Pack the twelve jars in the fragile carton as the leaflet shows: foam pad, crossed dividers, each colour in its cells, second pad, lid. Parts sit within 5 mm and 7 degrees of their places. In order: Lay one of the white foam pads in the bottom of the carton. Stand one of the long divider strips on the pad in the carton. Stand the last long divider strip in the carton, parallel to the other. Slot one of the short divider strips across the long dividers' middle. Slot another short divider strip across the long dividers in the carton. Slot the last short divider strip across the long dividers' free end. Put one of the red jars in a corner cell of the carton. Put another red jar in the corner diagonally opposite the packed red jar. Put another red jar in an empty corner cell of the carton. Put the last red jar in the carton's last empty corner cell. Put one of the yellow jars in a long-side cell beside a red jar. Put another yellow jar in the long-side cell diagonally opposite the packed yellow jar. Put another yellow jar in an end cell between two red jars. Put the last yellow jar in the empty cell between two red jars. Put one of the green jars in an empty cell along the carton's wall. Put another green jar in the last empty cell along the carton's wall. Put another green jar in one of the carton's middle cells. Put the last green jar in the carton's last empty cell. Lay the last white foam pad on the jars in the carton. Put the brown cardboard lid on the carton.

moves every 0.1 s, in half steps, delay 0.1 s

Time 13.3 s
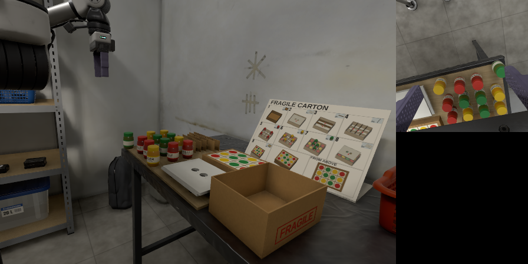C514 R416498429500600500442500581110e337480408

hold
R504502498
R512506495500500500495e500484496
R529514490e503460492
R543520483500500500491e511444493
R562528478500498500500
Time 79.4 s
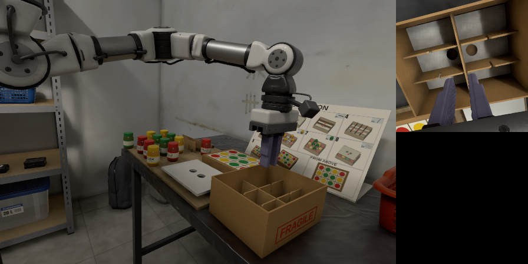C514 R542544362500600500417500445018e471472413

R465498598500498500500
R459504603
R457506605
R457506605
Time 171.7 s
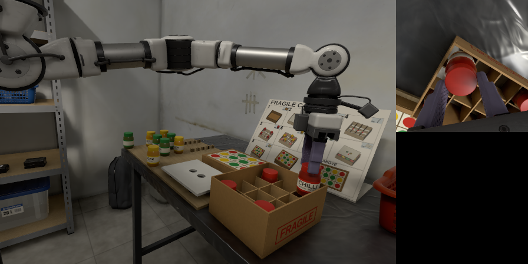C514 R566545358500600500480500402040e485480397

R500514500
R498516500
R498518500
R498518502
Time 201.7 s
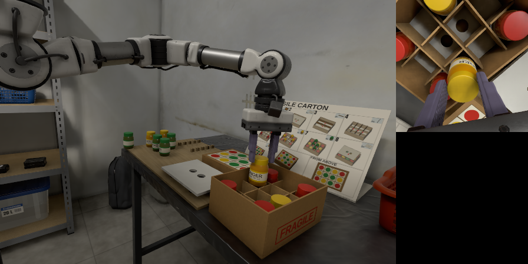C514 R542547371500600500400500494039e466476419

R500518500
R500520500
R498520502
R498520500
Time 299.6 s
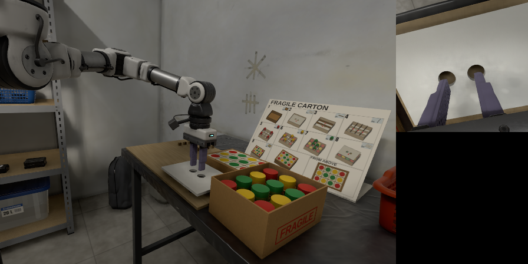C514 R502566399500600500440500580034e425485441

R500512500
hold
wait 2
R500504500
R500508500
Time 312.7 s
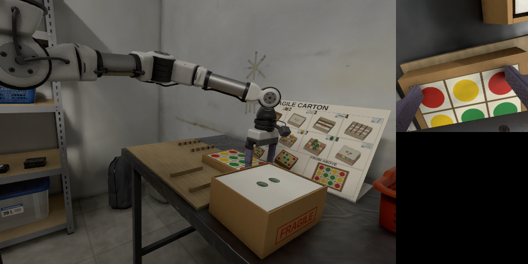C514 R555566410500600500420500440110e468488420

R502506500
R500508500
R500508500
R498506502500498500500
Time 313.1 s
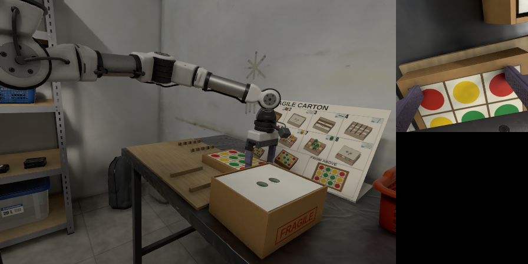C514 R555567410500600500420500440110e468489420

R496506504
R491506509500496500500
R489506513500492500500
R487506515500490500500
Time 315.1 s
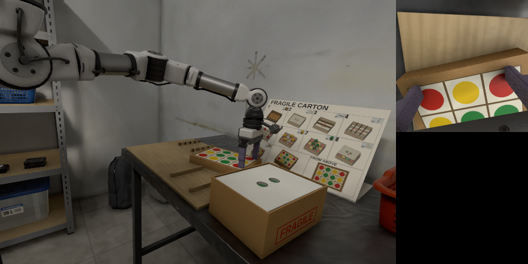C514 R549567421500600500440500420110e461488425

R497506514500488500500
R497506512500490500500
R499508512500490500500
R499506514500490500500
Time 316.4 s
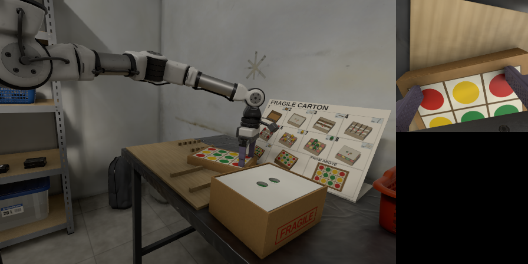C514 R548567425500600500450500413110e460488426

R500506506500494500500
R499508510500492500500
R497508512500490500500
R497508512500488500500
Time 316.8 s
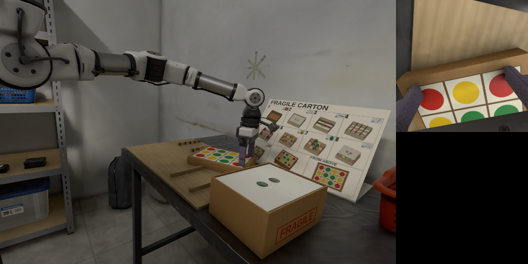C514 R548567426500600500453500412110e460488426

R499508512500488500500
R501508514500490500500
R499508514500490500500
R497508514500490500500
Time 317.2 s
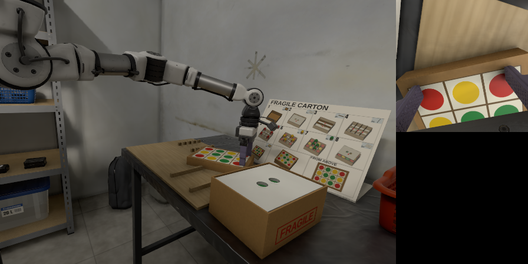C514 R548567428500600500459500409110e460488426

R497508514500488500500
R497508512500488500500
R497508514500488500500
R497508514500490500500
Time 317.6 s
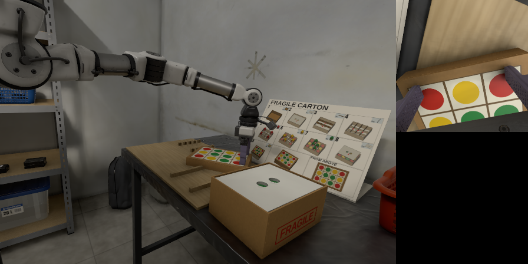C514 R548567430500600500466500406110e459488427

R499508514500490500500
R499506514500490502500
R497506512500490502500
R497506512500490500500
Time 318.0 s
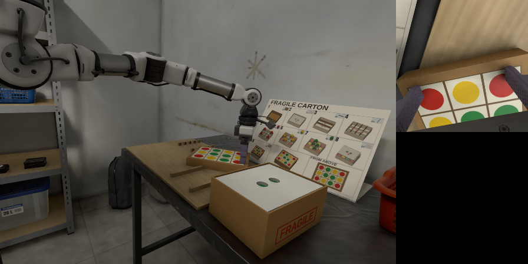C514 R547567433500600500472500404110e459488427

R495506514500488500500
R495506516500488500500
R497506512500490500500
R497506514500490500500
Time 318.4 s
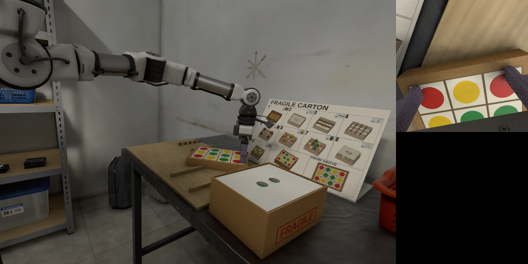C514 R547567435500600500479500402110e459488427

R497506512500490500500
R495504514500488500500
R495504514500490500500
R495506516500490500500
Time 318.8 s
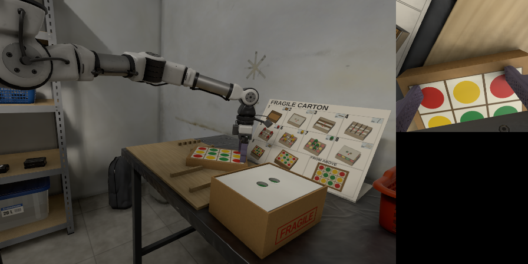C514 R546567437500600500486500401110e459489427

R497506514500490500500
R497506514500490500500
R495506514500490500500
R493506514500488500500
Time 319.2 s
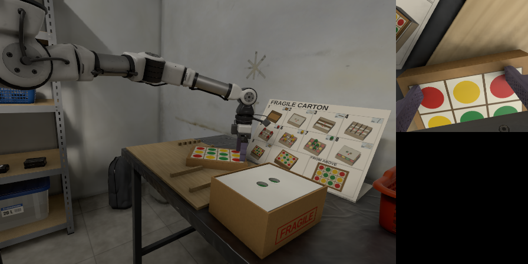C514 R546567440501600500492500400110e458489428

R493506516500488502500
R493506516500490502500
R493506516500490500500
R491506515500488500500
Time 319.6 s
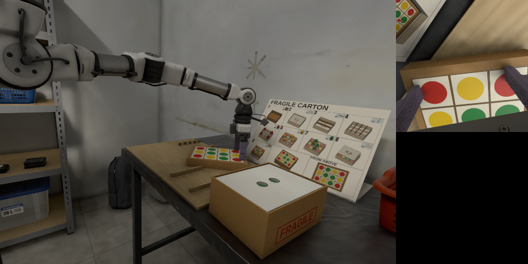C514 R545567442500600500499500400110e458489428

R489506517500488500500
R489506517500490500500
R489506517500490500500
R489506517500490502500
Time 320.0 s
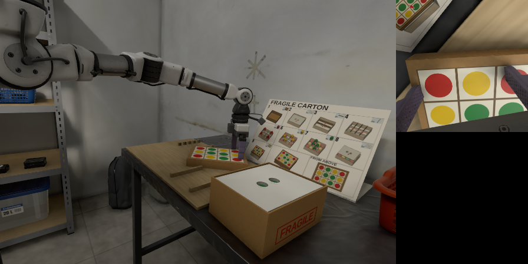C514 R543567445501600500506500400110e456489429

R489506517500490502500
R489506515500490500500
R487506515500488500500
R485506515500488500500
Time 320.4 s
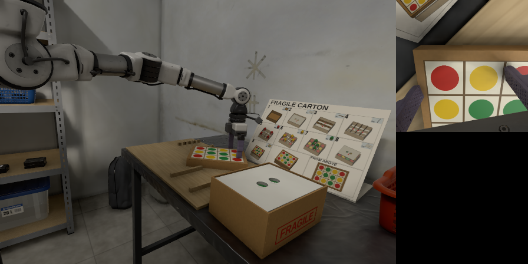C514 R541567448501600500513500401110e455489430

R483506515500490502500
R483506513500490500500
R481506513500490502500
R477506512500490502500
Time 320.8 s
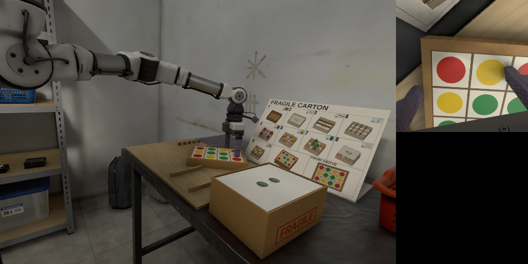C514 R538567450501600500520500402110e452488431

R479506511500490502500
R481506509500492500500
R485504507502494500500
R488504505
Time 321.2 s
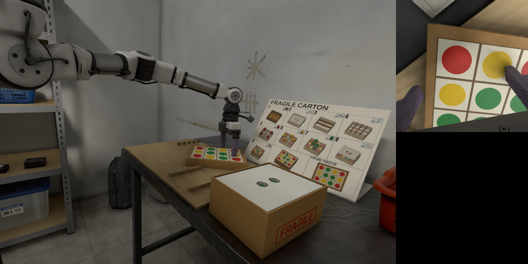C514 R534567452501600499526499404110e449488433

R494504504
hold
hold
R500498502
R500494502
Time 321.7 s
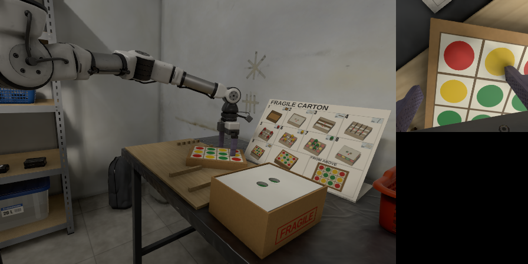C514 R533567452501600499527499404110e447487434

R502488500
R504484496
R509488493500506500500
R513496487500512500500
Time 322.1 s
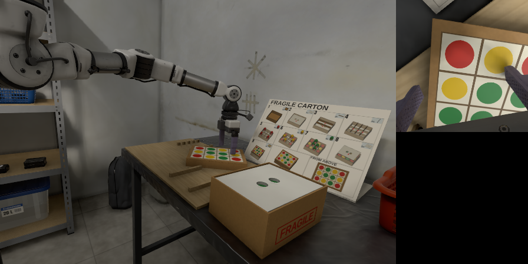C514 R534565452500600500527500404110e447486433

R519500481500518500500
R522498477500522500500
R524498476500522500500
R524500476500522500500
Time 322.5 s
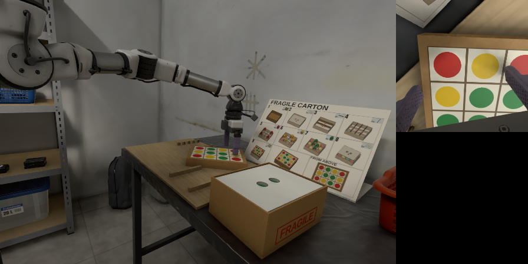C514 R537565449500600500514500401110e450486432

R524500476500522500500
R522500477500524500500
R521500479500522500500
R519500481500518500500
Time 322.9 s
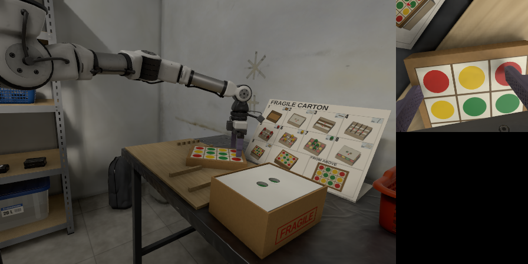C514 R542565444500600500498500400110e454487430

R515502485500512500500
R511504489500510500500
R506506496
R502508500
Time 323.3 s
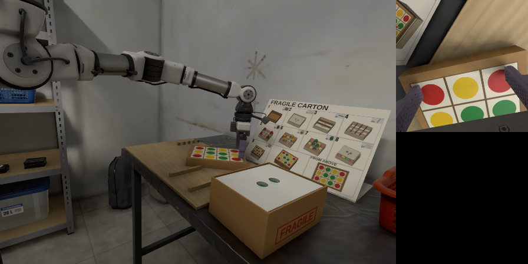C514 R545565441500600500489500401110e457488428

R500510502
R500510500
R500510500
R500510500
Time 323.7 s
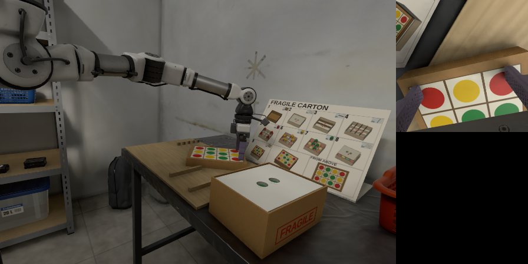C514 R545567441500600500489500401110e458489428

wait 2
R500506498
hold
R502508496
R503508492
R505508490500498500500
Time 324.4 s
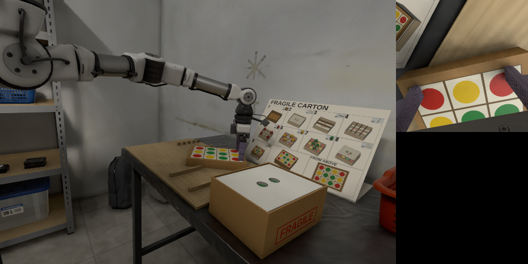C514 R545567441500600500489500401110e458489428

R507508490
R504506494
R505506492
hold
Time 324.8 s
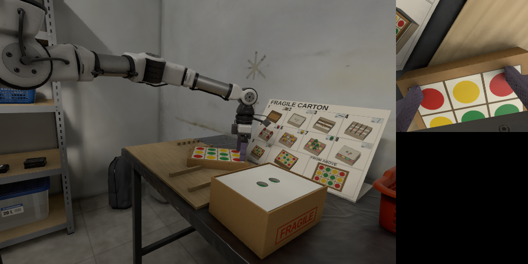C514 R546567440500600500490500400110e459489427

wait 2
R500506500500498500500
R500506502
R500506506500496500500
R497506510500494500500
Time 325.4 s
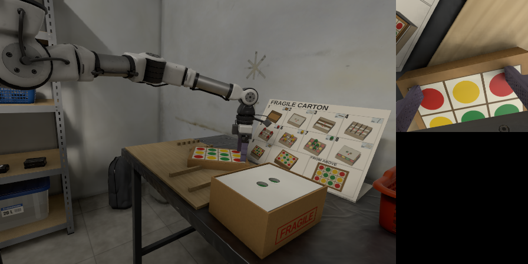C514 R546567439500600500490500400110e459489427

R495506512500492500500
R493506512500492500500
R493506512500492500500
R493506512500492500500
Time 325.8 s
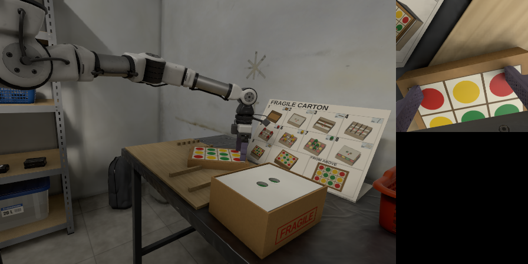C514 R546567441500600500495500400110e458489427

R495506512500492500500
R493506514500492500500
R493506514500492500500
R491506511500492500500
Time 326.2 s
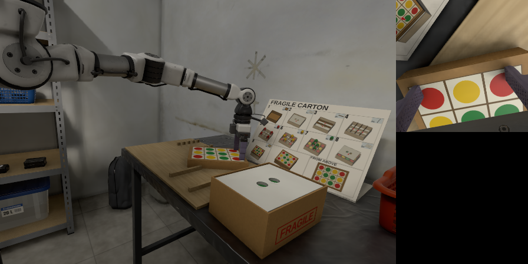C514 R544567443500600500500500400110e457489428

R491506513500492500500
R491506513500492500500
R491504511500492500500
R491504511500492500500
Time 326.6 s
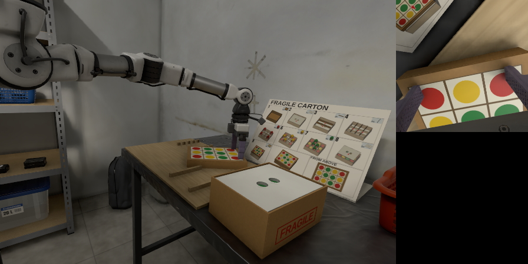C514 R543567446500600500505500400110e456489429

R491506513500492500500
R491506511500492500500
R489506511500492500500
R489506511500492502500
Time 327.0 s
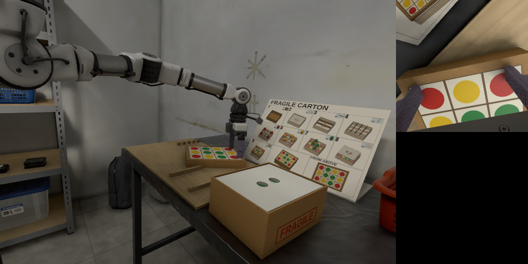C514 R541567448501600500510500401110e455489430

R489506511500492502500
R489506509500492500500
R487506511500492500500
R485508513500492500500
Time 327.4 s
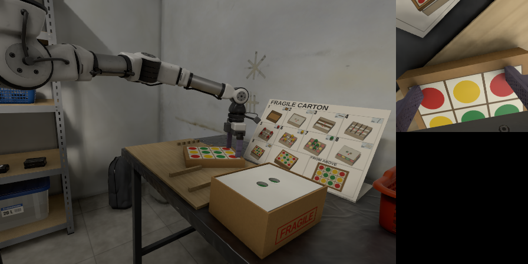C514 R540567450500600500516500401110e453489431

R485506509500492500500
R485506509500492500500
R487508507500492500500
R487508509500494502500
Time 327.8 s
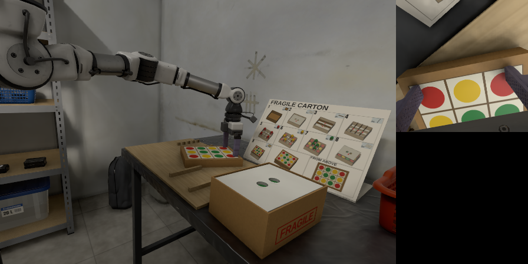C514 R537567452501600500521500402110e451488432

R489508507500494502500
R494508506
hold
hold
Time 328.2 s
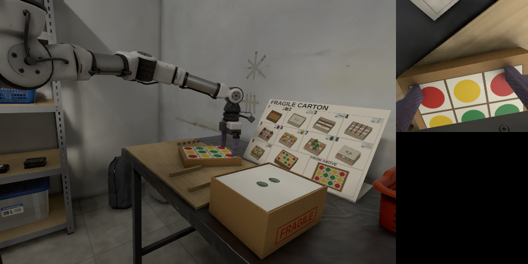C514 R535567453500600500524500403110e450488432

R494508502
R490508501
R482508499
R478508497e481488509
R474508494
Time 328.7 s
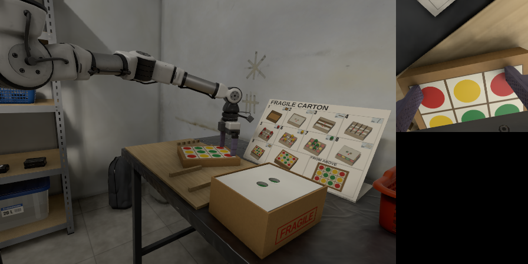C514 R534567453500600500525500403110e448487433

R470508492
R468508492
R468508492
R468508492
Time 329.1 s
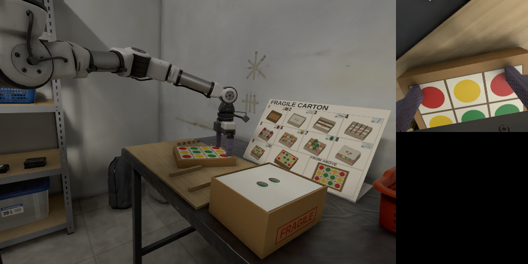C514 R529567451500600500525500403110e443484435

R468508492
R468508494
R466508494
R466508494
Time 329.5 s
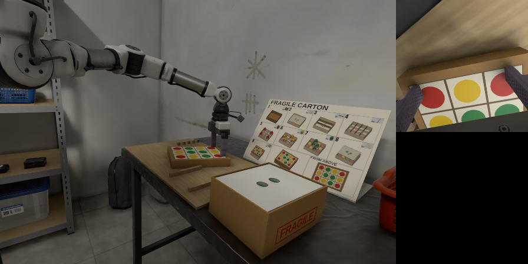C514 R523567450500600500525500403110e437482437

R466508494
R468508494500502500500
R466506496
R466506494
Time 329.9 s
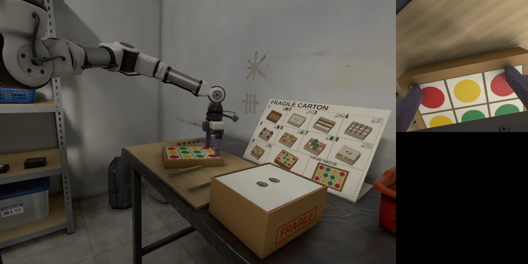C514 R517567449501600500525500403110e432480439

R468506494
R470506492
R470506494
R468508492
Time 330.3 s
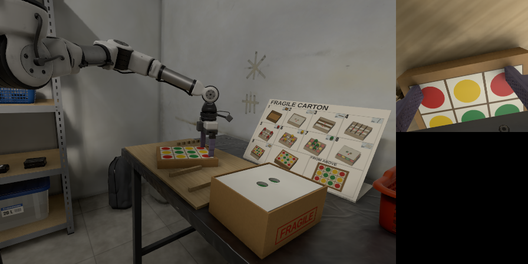C514 R511567447501600500524500403110e426478440

R466508494
R466508492500498502500
R468508494
R468508494500496502500
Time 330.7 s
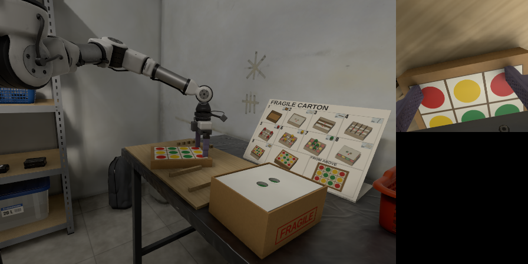C514 R506567446501600500525500403110e421477440

R468508496
R466508494500496502500
R468506494500496500500
R470506494500494500500
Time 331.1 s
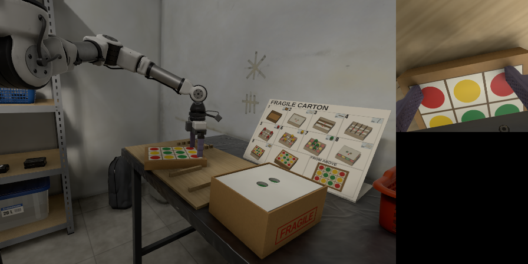C514 R500567445500600500527500404110e416475441

R474506494500494502500
R482506497500494502500
R488506497
hold
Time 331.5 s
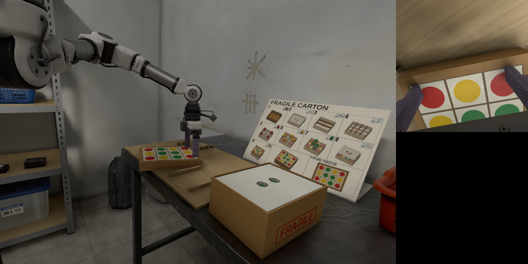C514 R495567444500600500530500405110e412473441

hold
hold
R496506498500498500500
R494506498
R492506495500496502500
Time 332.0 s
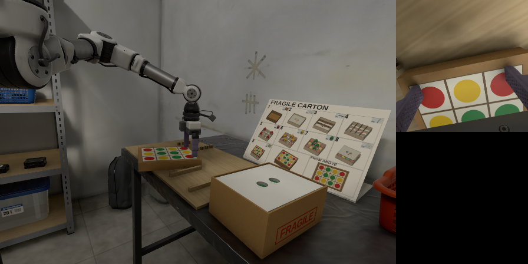C514 R495567443501600500532500405110e411473441

R490506493500494502500
R488506493500492502500
R490506495500492500500
R492506497500494500500
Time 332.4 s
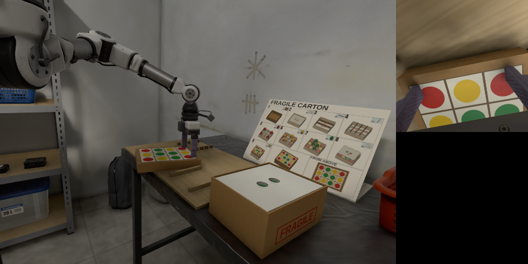C514 R493567443500600500536500407110e411472440

R492506497500494500500
R492506497500492502500
R494506500500490502500
R498506502500492500500
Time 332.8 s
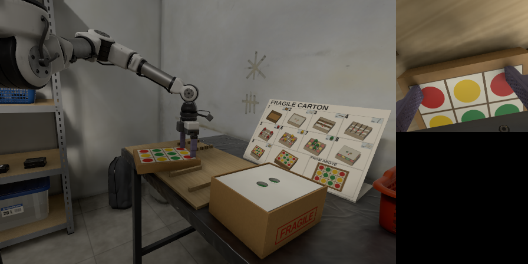C514 R492567442500600500540500408110e410472440

R498506502500492500500
R498506502500492500500
R498506502500492500500
R498506502500492500500
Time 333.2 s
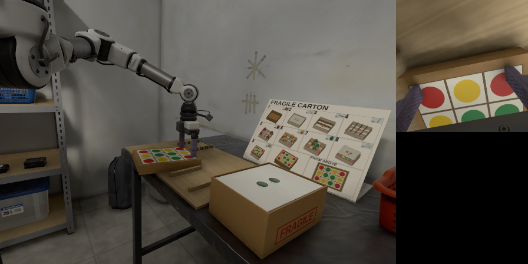C514 R492567442500600500544500410110e409471440

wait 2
R498502500
R498498500
R498494502
R500488502500498500460
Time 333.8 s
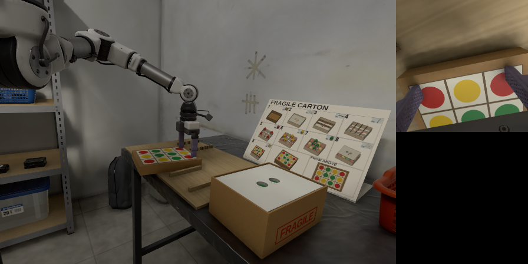C514 R492567442500600500546500411110e409471440

R500484500500500500460
R502478498500500500460
R500466496
R500456496500500500460e488488495
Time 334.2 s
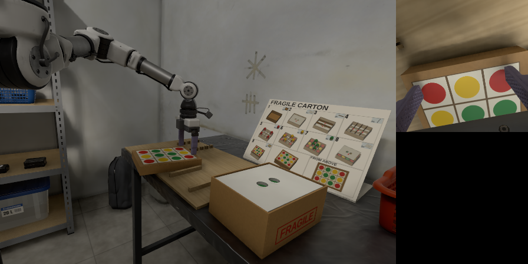C514 R492564442500600500547500411105e409469440

R500454500500500500468e484502499
R500460502
R500472502
R500482500
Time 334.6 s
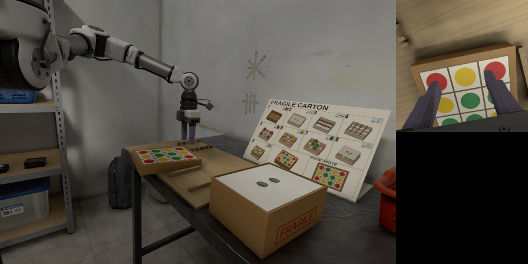C514 R492555442500600500547500412058e406468439

R500492500
hold
hold
hold
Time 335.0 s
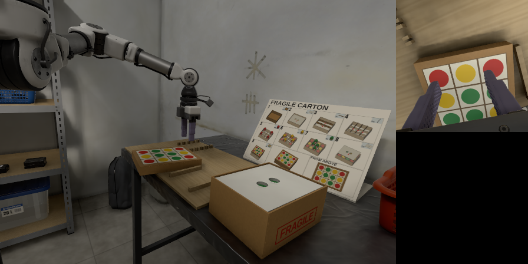C514 R492553442500600500547500412058e405467439

hold
B494500500
B484500500
B471500500
B459500501
B449500501
